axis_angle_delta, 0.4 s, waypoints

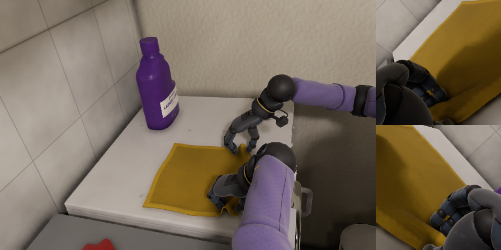R 554 -319 16, 4 1 -100, 97 23 4, 25, tips 17 23 104, 26 63 105, 7 63 105. L 545 -103 15, 3 -1 -100, -99 15 -3, 24, tips 17 -23 104, 26 -63 105, 7 -63 105. Camera 413 397 580, 32 -78 -54, -94 -30 -13

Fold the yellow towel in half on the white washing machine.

right position: -0.6 0.1 -0.4; rotation: 0.38 -0.92 0.09 0.2; gripper: 0.0; thumb: 0.1 1.6 -0.3; index: 0.0 -1.6 -0.4; middle: 0.0 -1.0 -0.2
left position: -0.5 -0.1 -0.5; rotation: 0.23 -0.94 0.27 0.2; gripper: 0.0; thumb: 0.1 -1.5 -0.3; index: 0.0 1.5 -0.2; middle: 0.0 1.0 -0.1
